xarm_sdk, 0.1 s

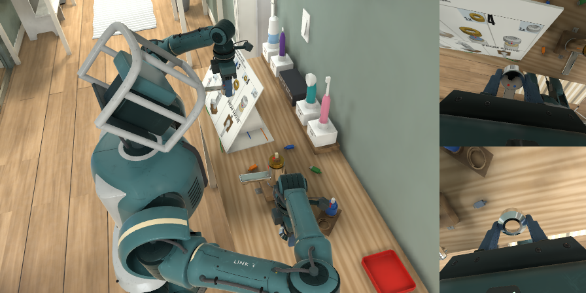R 364 -98 105, 0 0 -100, 5 -100 0, 54. L 288 388 264, -1 0 -100, 6 -100 0, 44. Base. Camera 163 -657 1062, 5 70 -71, 98 -16 -9
right.set_servo_cartesian([363.7, -98.2, 105.0, -179.9, 0.0, 3.1])
right.set_gripper_position(417)
left.set_servo_cartesian([287.9, 388.3, 263.6, -179.8, 0.3, 3.3])
left.set_gripper_position(340)
base.move(0.0, 0.0, 0.0)

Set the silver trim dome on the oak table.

right.set_servo_cartesian([361.8, -110.1, 74.0, -180.0, -0.1, 3.1])
right.set_gripper_position(341)
left.set_servo_cartesian([287.8, 388.4, 263.8, -179.8, 0.3, 3.3])
left.set_gripper_position(264)
base.move(-0.2, -0.1, 0.0)
